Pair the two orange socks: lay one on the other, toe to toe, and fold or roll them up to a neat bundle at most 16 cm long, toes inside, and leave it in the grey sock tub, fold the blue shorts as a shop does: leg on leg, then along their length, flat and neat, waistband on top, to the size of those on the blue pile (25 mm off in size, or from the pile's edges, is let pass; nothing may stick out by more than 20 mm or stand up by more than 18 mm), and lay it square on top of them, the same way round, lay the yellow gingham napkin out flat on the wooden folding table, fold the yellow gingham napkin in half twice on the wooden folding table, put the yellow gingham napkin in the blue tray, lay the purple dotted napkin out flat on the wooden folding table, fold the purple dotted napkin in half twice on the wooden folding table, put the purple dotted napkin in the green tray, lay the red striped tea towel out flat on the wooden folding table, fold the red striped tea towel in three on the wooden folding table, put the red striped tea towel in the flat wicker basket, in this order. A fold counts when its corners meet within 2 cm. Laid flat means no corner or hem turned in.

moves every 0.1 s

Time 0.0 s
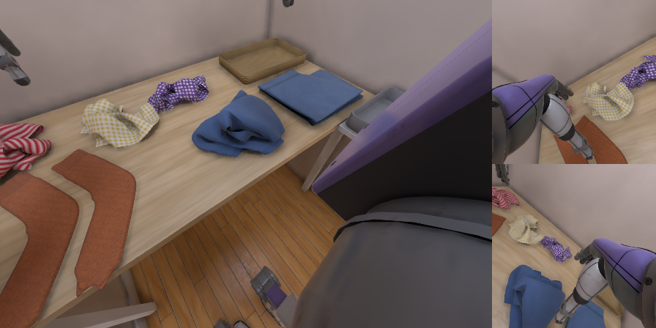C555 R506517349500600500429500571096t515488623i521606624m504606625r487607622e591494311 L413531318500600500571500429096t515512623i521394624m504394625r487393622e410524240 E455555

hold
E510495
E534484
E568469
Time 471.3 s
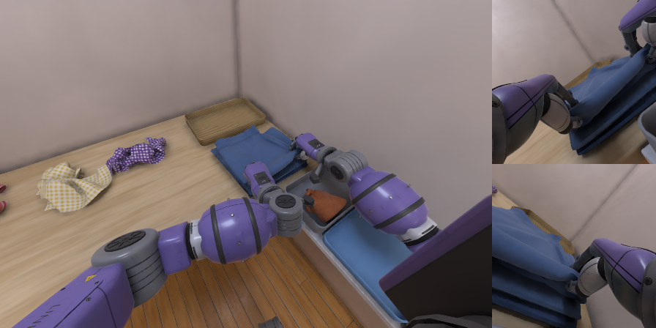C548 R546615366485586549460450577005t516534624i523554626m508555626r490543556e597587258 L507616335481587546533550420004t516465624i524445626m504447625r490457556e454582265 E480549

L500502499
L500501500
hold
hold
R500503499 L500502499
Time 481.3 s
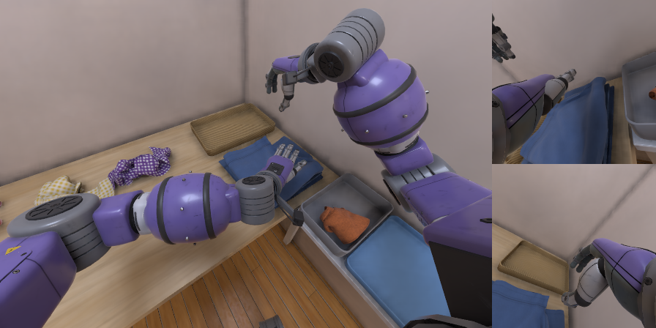C548 R521558360493595530466469589050t515514624i524580625m506579625r490540566e584569299 L528605326518593533457537418028t556396575i526359601m504347602r483355598e435566273 E480549

L529517515503516498500
L527517513503515498500
L525516511503513498500
L521517510502510499500e518507500
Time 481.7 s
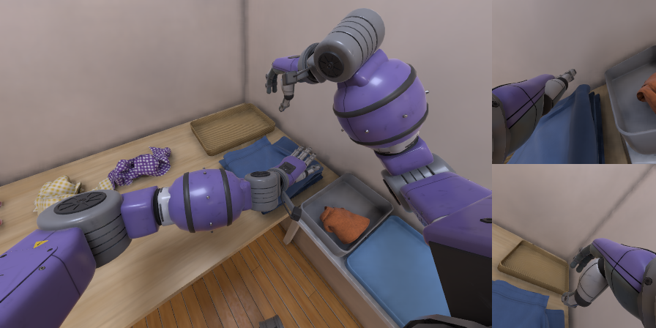C548 R521558360493595530466469589050t515514624i524580625m506579625r490540566e584569299 L540612332527591531441541430028t556396575i526359601m504347602r483355598e442566275 E480549

L517518509501508499500e518512497
L513518507500506499500e516514494
L511518506500504499500e516513493
L508517505e514511494
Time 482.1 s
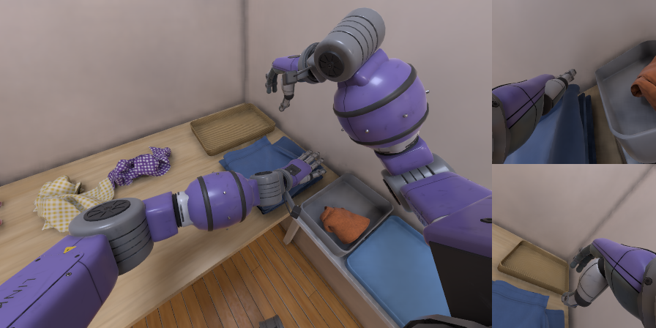C548 R521558360493595530466469589050t515514624i524580625m506579625r490540566e584569299 L547620335530591529435542437028t556396575i526359601m504347602r483355598e450571274 E480549

L505514503501501500500e510510495
L503511502501501500500e507509495
L501510501500501500500e505508494
L500510500e504508494
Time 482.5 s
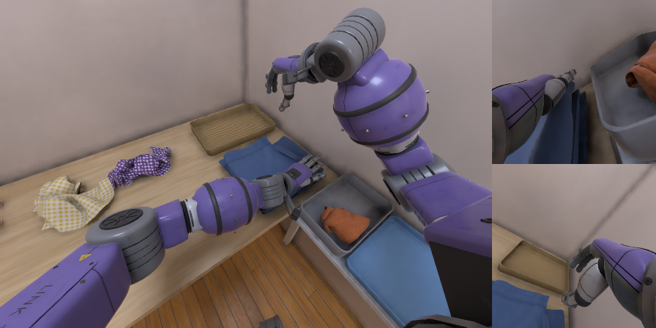C548 R521558360492595530466469589050t515514624i524580625m506579625r490540566e584569299 L548625336531591529434542438028t556396575i526359600m504347602r483355598e454574272 E480549

L500510500e504508494
L500509500
L500509500
L500508500
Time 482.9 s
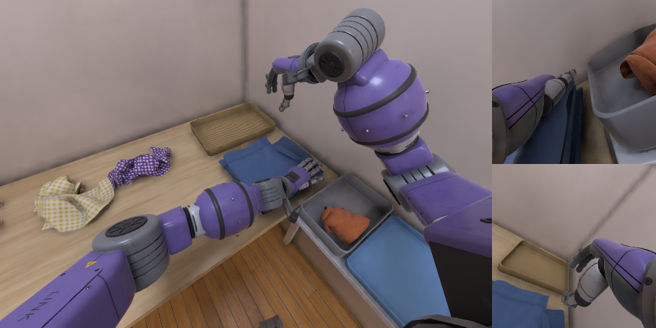C548 R521558360492595530466469589050t515514624i524580625m506579625r490540566e584569299 L548629336531591529434542438029t556396575i526359600m505347602r483355598e455577270 E480549

L500506500
Li501497496
L499502500i501496495
Li501496494
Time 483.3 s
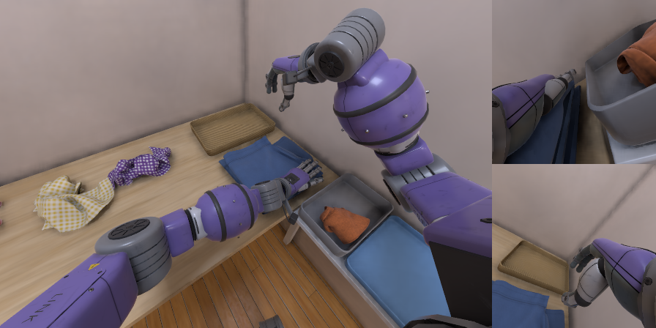C548 R521558360492595530466469589050t515514624i524580625m506579625r490540566e584569299 L548631336531591529434542438029t556396575i527358599m505347602r483355598e456578269 E480549

Li500496494
Li500497494
Li500497494
L500501500i500497493
L500502500i500498496
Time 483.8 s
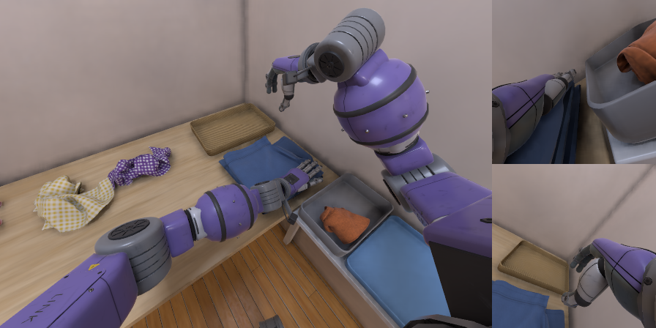C548 R521558360492595530466469589050t515514624i524580625m506579625r490540566e584569299 L548631336531591529434542438031t556396575i527354594m505347602r483355598e456578269 E480549

L501504500i500501501
L501505500i500502504
L500504500
hold
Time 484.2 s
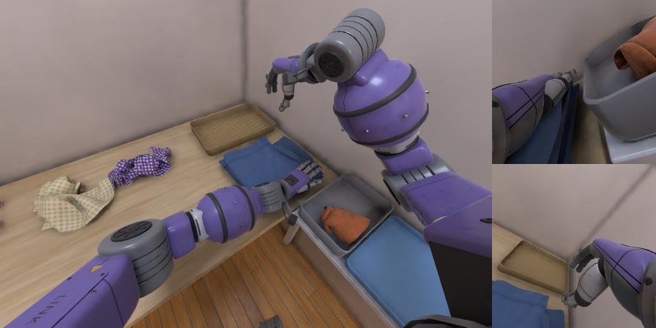C548 R521558360492595530466469589050t515514624i524580625m506579625r490540566e584569299 L548632336531591529434542438030t556396575i527356596m504346601r483355597e457579268 E480549

hold
Li500501501
hold
Lr499501501
hold
L500501500
Li499501500
Lm499501501
hold
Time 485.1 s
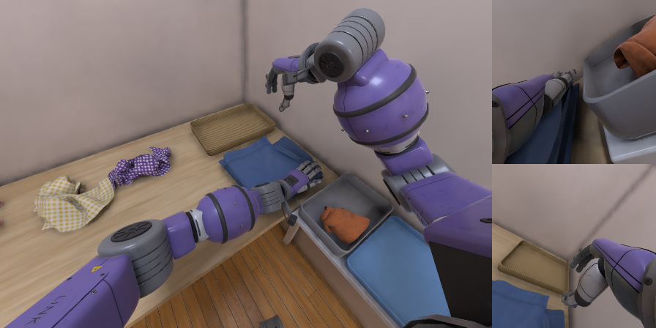C548 R521558360492595530466469589050t515514624i524580625m506579625r490540566e584569299 L548633336531591529434542438030t556396575i526357597m504346602r482355597e457579268 E480549

hold
Lm500501501r501501500
L500500500
L499497500i500500501
L498493500
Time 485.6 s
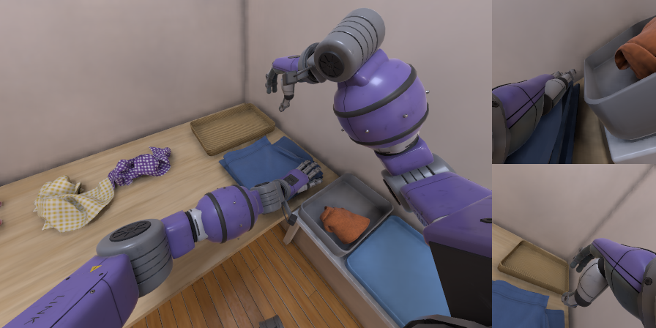C548 R521558360492595530466469589050t515514624i524580625m506579625r490540566e584569299 L548632336530591529434542438030t556396575i526357597m504347602r483356597e456579268 E480549

L498487499m500501501r500501502
L498484498r500500501
L498484498i501500500m500499500r500499500
L497485498
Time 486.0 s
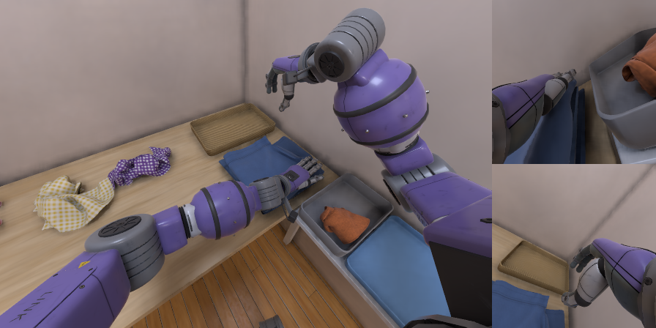C548 R521558360492595530466469589050t515514624i524580625m506579625r490540566e584569299 L547625335531591529434542438030t556396575i527357597m504346602r483355597e453577270 E480549

L495485495
L491488492m500499499
L486491489m500499498
L483492486
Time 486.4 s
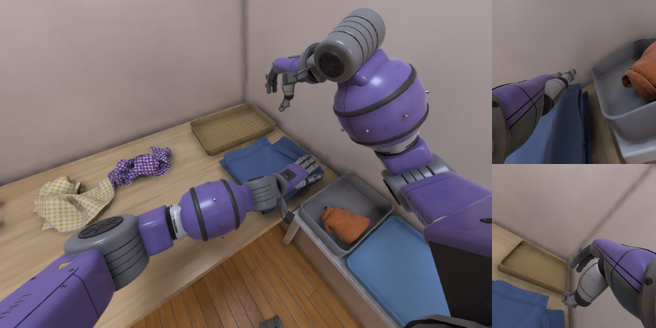C548 R521558360492595530466469589050t515514624i524580625m506579625r490540566e584569299 L542620331531591529434542438030t556396575i527357597m504347602r483355597e446576269 E480549

L482493484
L482493484m500499498
L482493485e477498494
L483494486e479497494
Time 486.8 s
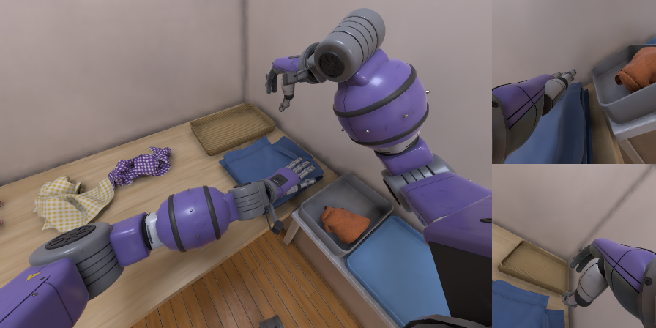C548 R521558360492595530466469589050t515514624i524580625m506579625r490540566e584569299 L534617324531591529434542438028t556396575i527357597m504349605r483355597e436577266 E480549

L486495489e483498495
L491497493e489499496
L496498497e495499498
L499499499e499499500
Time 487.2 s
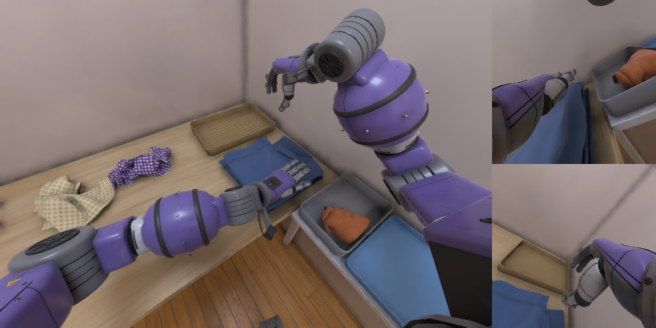C548 R521558360492595530466469589050t515514624i524580625m506579625r490540566e584569299 L531616322531591529434542438028t556396575i527357597m504349605r483355597e431577264 E480549

hold
hold
L505509501
L509518503
L509520503
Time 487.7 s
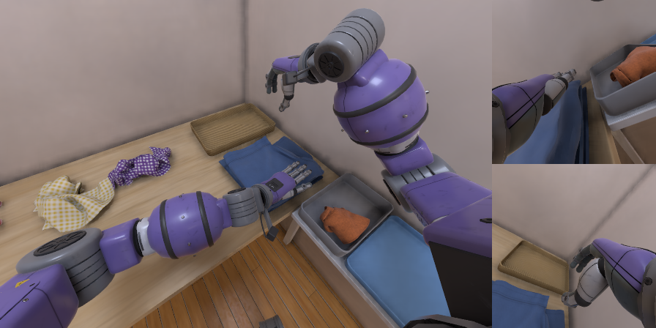C548 R521558360493595530466469589050t515514624i524580625m506579625r490540566e584569299 L533620322531591529434542438028t556396575i527357597m504349605r483355597e433578264 E480549

L507519502
L504515500
L501512500
L501510500
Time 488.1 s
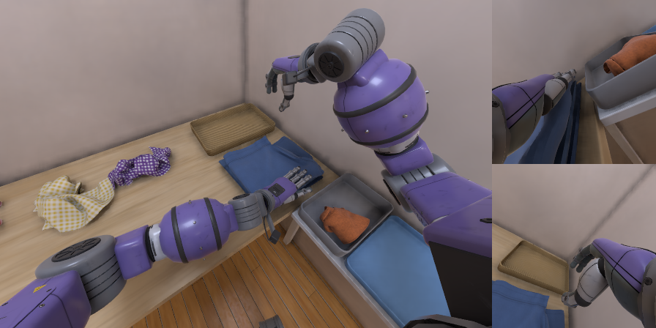C548 R521558360493595530466469589050t515514624i524580625m506579625r490540566e584569299 L535626323531591529434542438028t556396575i527357597m504349605r483355597e437582262 E480549

L501510500
L500510500
L500510499
L500511500
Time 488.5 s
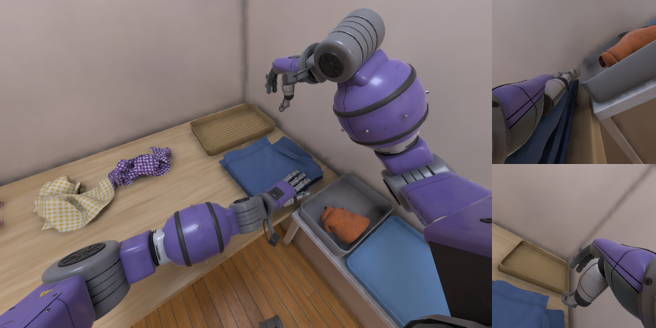C548 R521558360492595530466469589050t515514624i524580625m506579625r490540566e584569299 L535631323531591529434542438029t556396575i527357597m504349605r483355597e438584260 E480549

L500510500m500496495
L500507500m500496495
Lm501497495
Lm501497495r499502501
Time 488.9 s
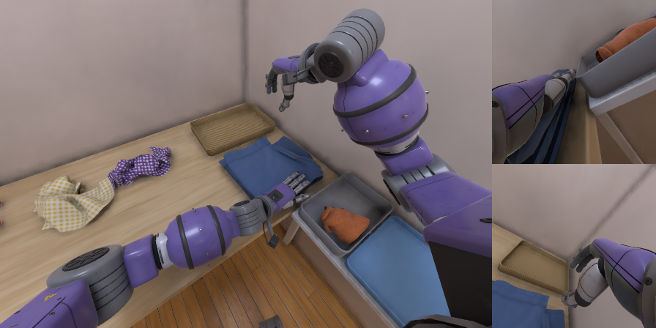C548 R521558360492595530466469589050t515514624i524580625m506579625r490540566e584569299 L535633323531590529434543438030t556396575i527357597m504346601r483354596e439585259 E480549

Lm501498495
L499500500m501498495r499502502
L499493500m500497494
L499486500m500496492
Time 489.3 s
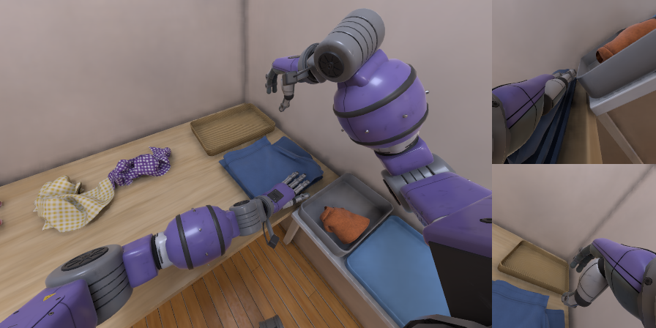C548 R521558360492595530466469589050t515514624i524580625m506579625r490540566e584569299 L535632323531591529434542438031t556396575i527357597m505345600r482355597e439585260 E480549

L499482499m500496493e492490508
L499481499m500500499r501500500e492490508
L499480499m500501501r501499499e493491506
L498482499m500501501e494492505
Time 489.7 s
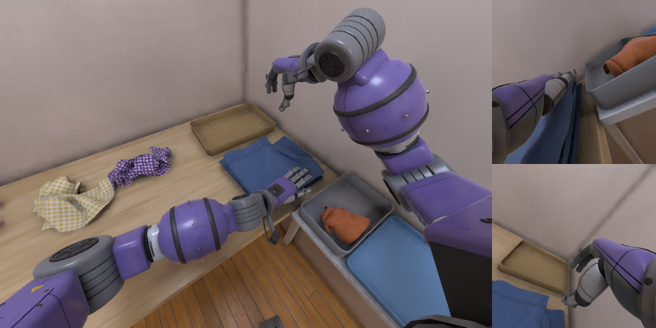C548 R521558360492595530466469589050t515514624i524580625m506579625r490540566e584569299 L535624322531591529434542438030t556396575i527357597m505346602r482356598e436581262 E480549

L499489499e496494503
Lm500499498e499498501
Lm500499498
Lm500498497
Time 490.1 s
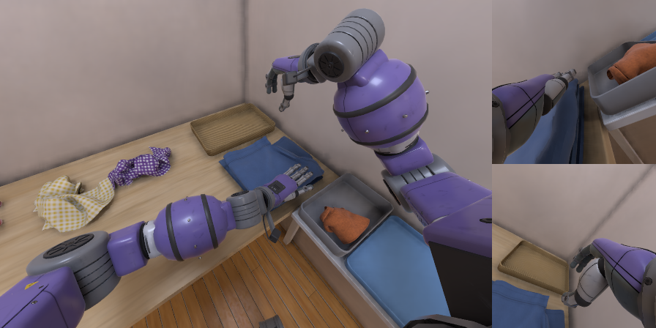C548 R521558360492595530466469589050t515514624i524580625m506579625r490540566e584569299 L534621322531591529434542438029t556396575i527357597m505349605r483355597e435580263 E480549

hold
Lm500497497
L495501497
L487502491m500497496
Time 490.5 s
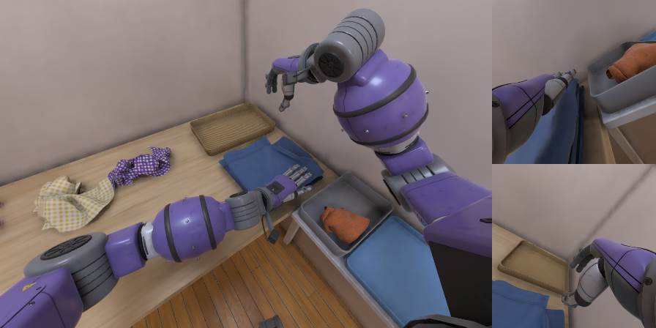C548 R521558360492595530466469589050t515514624i524580625m506579625r490540566e584569299 L533622321531591529434542438030t556396575i527357597m505347602r483355597e434580263 E480549

L482503487m500498497
L480503486m500500499
L480503486m500501501
L480504486e480500487
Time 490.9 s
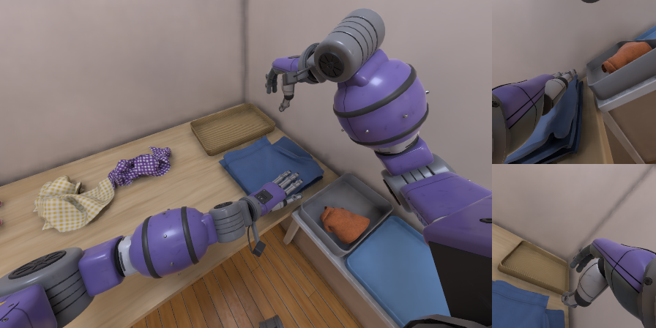C548 R521558360492595530466469589050t515514624i524580625m506579625r490540566e584569299 L524623315531591529434542438030t556396575i527357597m505346601r483355597e426581257 E480549

L482504487e482499488
L486505490e486500489
L491507493e492502492
L495510497
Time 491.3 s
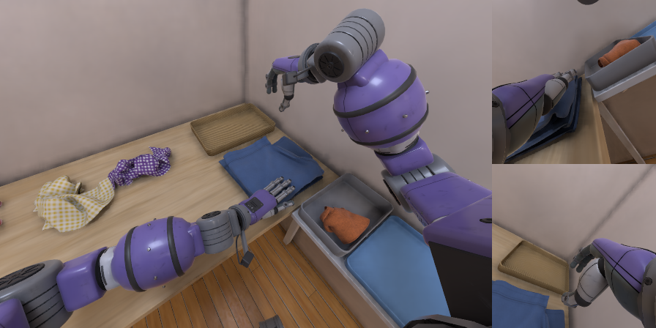C548 R521558360492595530466469589050t515514624i524580625m506579625r490540566e584569299 L519625311531591529434542438030t556396575i527357597m505347602r483355597e420581252 E480549

L499510500
L500510501
L501510500
L500511500
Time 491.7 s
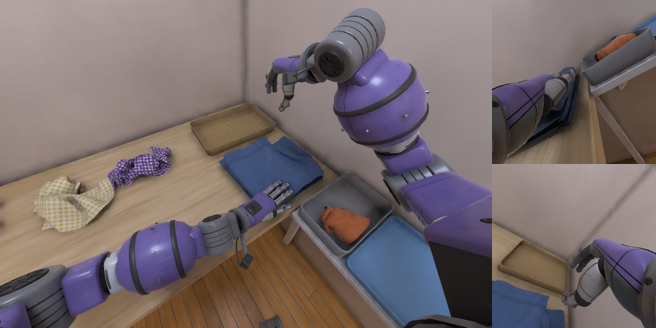C548 R521558360492595530466469589050t515514624i524580625m506579625r490540566e584569299 L519630311531591529434542438030t556396575i527357597m505346602r483355597e421583251 E480549

L500511500
L499510500
L499509500
Lm499502502
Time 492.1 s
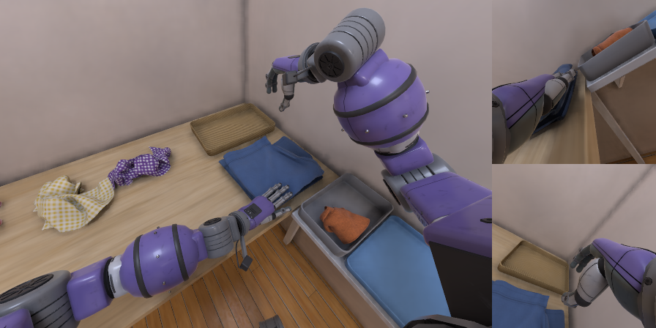C548 R521558360492595530466469589050t515514624i524580625m506579625r490540566e584569299 L519633311531591529434543438031t556396575i527357597m505345600r483355597e422585249 E480549

Li499500500m499502503
Lm499502503
Lm499503503
Lm499502502r499501501
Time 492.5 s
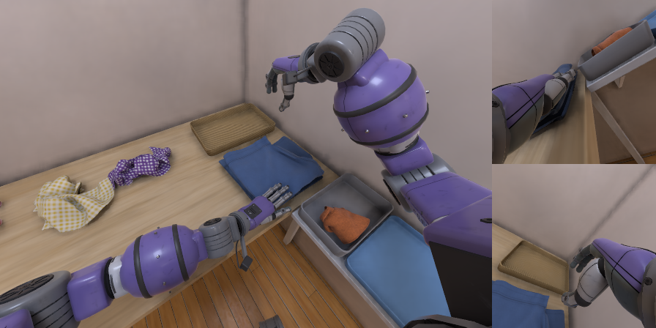C548 R521558360492595530466469589050t515514624i524580625m506579625r490540566e584569299 L519633311531590529434543438030t556396575i527356597m504346601r483355597e422585249 E480549

L499496500m499503502
L498489500
L498483499
L499480498m500501501
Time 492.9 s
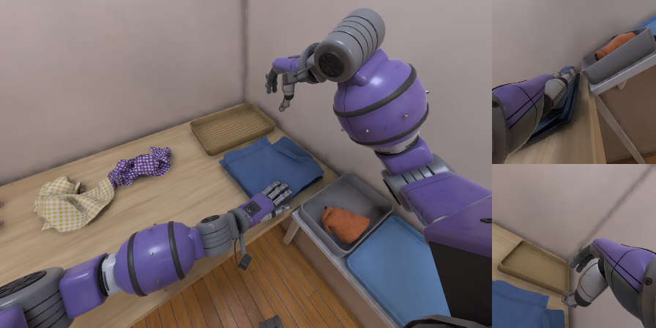C548 R521558360492595530466469589050t515514624i524580625m506579625r490540566e584569299 L518628311531591529434542438029t556396575i526357597m504349603r482356598e421584250 E480549

L500480499m500499500r501500500
L499481499m501499499
L499485499m501499499e495491505
Le497494504
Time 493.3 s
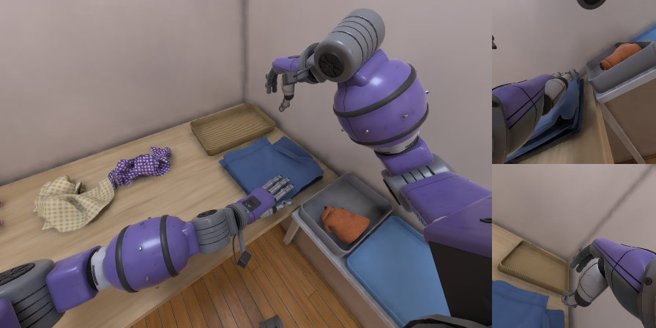C548 R521558360492595530466469589050t515514624i524580625m506579625r490540566e584569299 L518621310531591529434542438030t556396575i526357597m505347602r483356598e418580252 E480549

L500499500
hold
hold
L499498507500499500500
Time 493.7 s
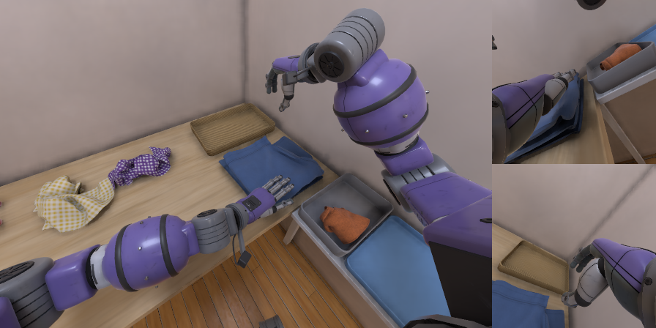C548 R521558360492595530466469589050t515514624i524580625m506579625r490540566e584569299 L518621310531591529434542438030t556396575i526357597m505347602r483356598e418580252 E480549

L497497515499498500500
L496495524499497501500
L495494531499496501500
L495493533499495501500
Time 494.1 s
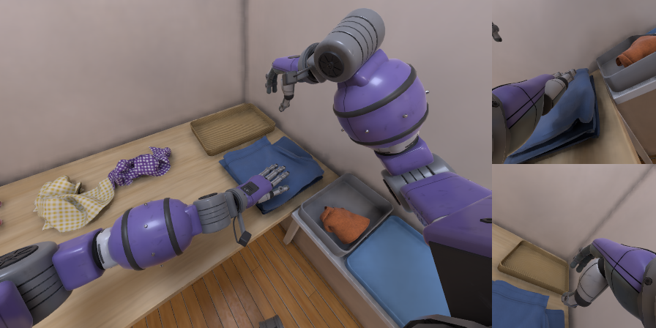C548 R521558360493595530466469589050t515514624i524580625m506579625r490540566e584569299 L516619322528591529437540434030t556396575i526357597m505347602r483356598e420576257 E480549

L494492533499495501500
L494492534499496501500
L494494533499496501500e508483518
L495496532499495501500
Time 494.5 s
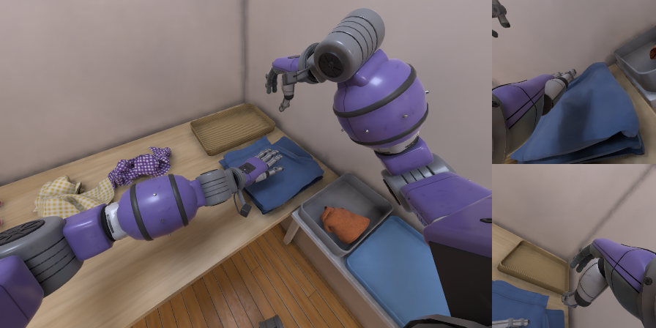C548 R521558360493595530466469589050t515514624i524580625m506579625r490540566e584569299 L513617336525592529441538429030t556396575i526357597m505347602r483356598e423570265 E480549

L496497533499495501500
L496500533500496501500
L497503533500496501500
L497506533500496500500
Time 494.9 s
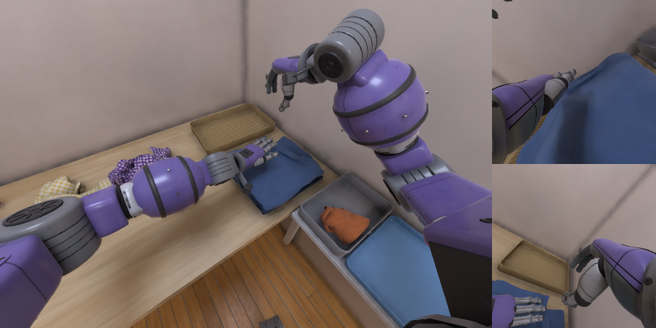C548 R521558360493595530466469589050t515514624i524580625m506579625r490540566e584569299 L511617350522593529445536425030t556396575i526357597m505347602r483356598e429565271 E480549

L497506533500496500500
L497506531500496500500
L498506529500497501500
L499508521500497501500
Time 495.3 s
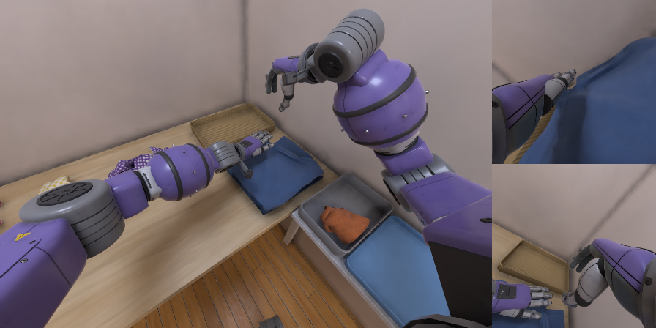C548 R521558360493595530466469589050t515514624i524580625m506579625r490540566e584569299 L510620363520593530449536422030t556396575i526357597m505347602r483356598e439562277 E480549

L499508514
L499510507
L500510503
L500511500e506510496
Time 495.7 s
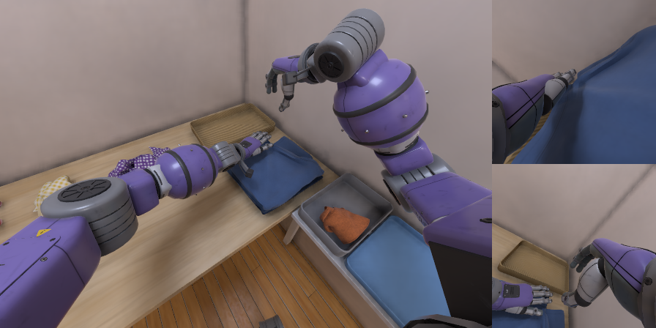C548 R521558360493595530466469589050t515514624i524580625m506579625r490540566e584569299 L510624366519593530449536421030t556396575i526357597m505347602r483356598e445562278 E480549

L500511500e506511496
L500511501e507508498
L500510501e507506499
L500510501e508505498
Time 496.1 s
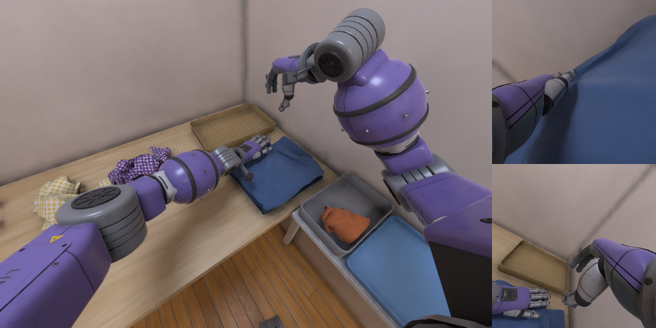C548 R521558360492595530466469589050t515514624i524580625m506579625r490540566e584569299 L510629366519593530449536421030t556396575i526357597m505347602r483356598e447565277 E480549

L500510501e509504499
L500509501e508504499
L499507501
hold
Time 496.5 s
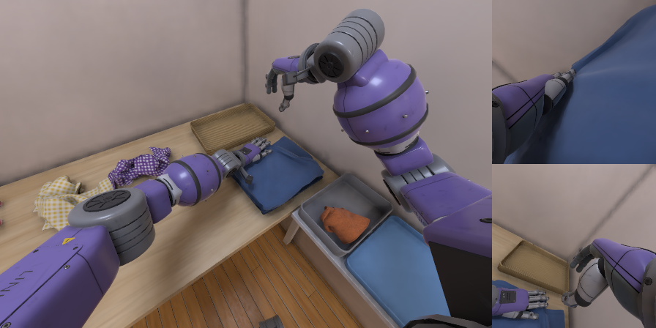C548 R521558360493595530466469589050t515514624i524580625m506579625r490540566e584569299 L510632367519593530449536422030t556396575i526357597m505347602r483356598e450567276 E480549

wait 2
Lm499500500
hold
L501501499
hold
L500501500
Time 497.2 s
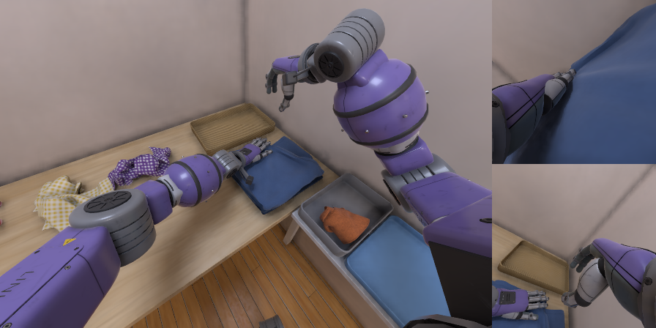C548 R521558360492595530466469589050t515514624i524580625m506579625r490540566e584569299 L510632366519593530450536421030t556396575i526357597m504346601r483356598e451567276 E480549

Lm500500501
hold
hold
L500499499m500501500
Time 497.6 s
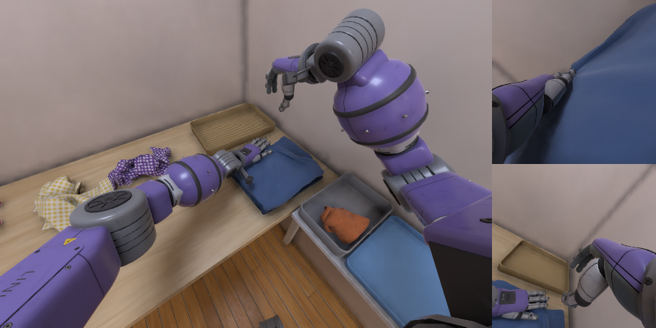C548 R521558360492595530466469589050t515514624i524580625m506579625r490540566e584569299 L510632366519593530449536422030t556396575i526357597m504346602r483356598e451567276 E480549

L500496499m500499499
L499491499m500501500
L499484499m500501501
L498479498
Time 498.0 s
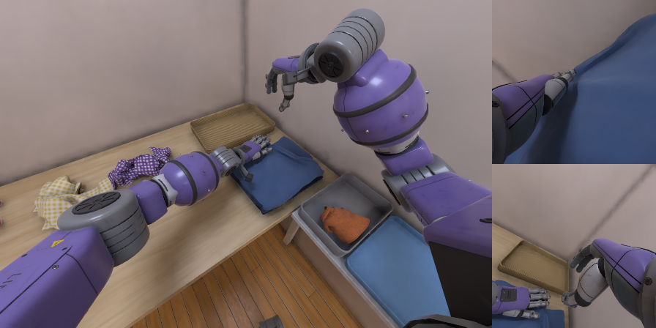C548 R521558360492595530466469589050t515514624i524580625m506579625r490540566e584569299 L510627366519593530450536422030t556396575i526357597m504347602r483356598e447567276 E480549

L495479496
L491482494
L485487489
L479492485
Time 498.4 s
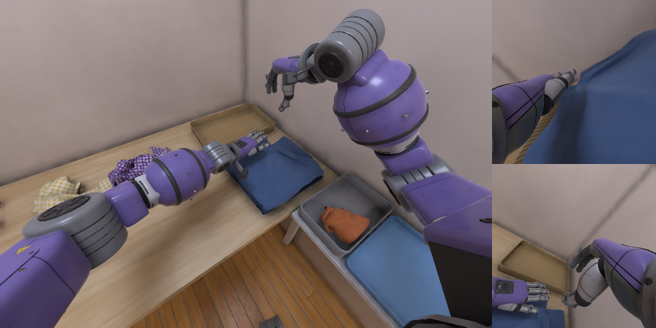C548 R521558360492595530466469589050t515514624i524580625m506579625r490540566e584569299 L505620362519593531450536422030t556396575i526357597m504347602r483356598e438567274 E480549

L472497483
L470500482
L469501480
L469501479
